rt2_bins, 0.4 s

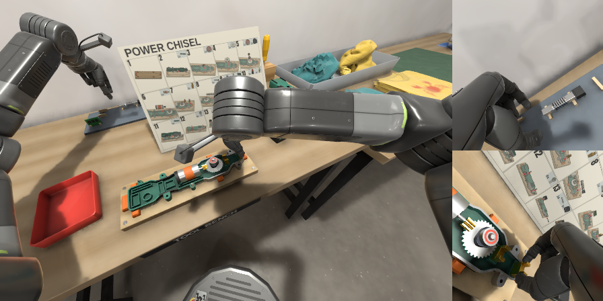R 458 54 56, 14 -32 -94, 81 58 -8, 7, tips 15 32 124, 15 62 125, 7 45 63, -10 43 56, -22 42 51. L 628 568 102, 0 0 -100, -80 -60 0, 21, tips 15 -21 124, 15 -72 126, 7 -44 74, -10 -40 66, -21 -39 60. Base. Head 11 37. Camera 178 20 374, 64 16 -75, 19 -98 -4

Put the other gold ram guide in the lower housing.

0 128 128 127 131 123 128 255 128 128 128 128 128 128 128 128 128 128 128 128 128 128 128 128 128 128 128 128 128 198 128 128 128 128 128 128 128 128 128 128 128 128 128 128 128 128 128 128 128 128
